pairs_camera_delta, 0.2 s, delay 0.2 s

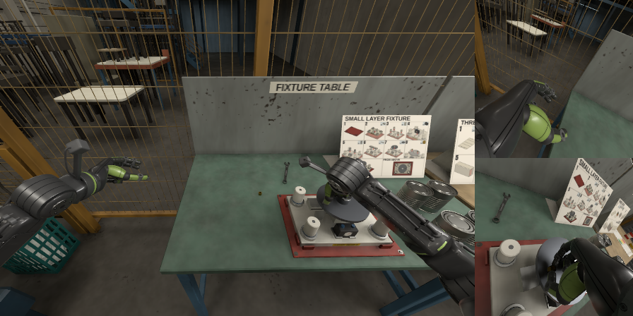R 306 141 576, 0 80 60, 67 -45 60, 3, tips 19 33 107, 20 58 108, 6 45 63, -10 43 56, -22 42 51. L -304 39 535, 61 14 78, 67 44 -60, 63, tips 15 -8 124, 24 -86 126, 6 -86 125, -10 -40 66, -21 -39 59. Base. Camera 583, 0 -80 -60

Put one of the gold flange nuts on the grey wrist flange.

R: position x=-2 y=-15 z=-10 rotation rx=+0.0 ry=-0.2 rz=-0.1 grip=+12 thumb thumb_x=-1 thumb_y=-7 thumb_z=+0 index index_x=-2 index_y=+10 index_z=+0 middle middle_x=+0 middle_y=-2 middle_z=+7 ring ring_x=+0 ring_y=-1 ring_z=+3 little little_x=+0 little_y=-1 little_z=+3 | L: position x=+0 y=+0 z=+0 rotation rx=+0.0 ry=+0.0 rz=+0.1 grip=+1 thumb thumb_x=+0 thumb_y=+0 thumb_z=+0 index index_x=+0 index_y=+0 index_z=+0 middle middle_x=+0 middle_y=+1 middle_z=+0 ring ring_x=+0 ring_y=+0 ring_z=+0 little little_x=+0 little_y=+0 little_z=+0 | base forward=+0 left=+0 turn_left=+0.0
